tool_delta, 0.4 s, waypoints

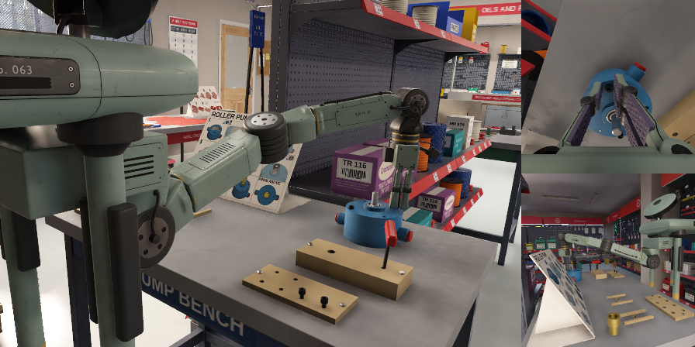R 359 300 988, 0 100 0, -9 0 -100, 18. Base. Camera 399, 1 24 97, 100 -3 0

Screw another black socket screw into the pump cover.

R500500500500500500482 B500500500
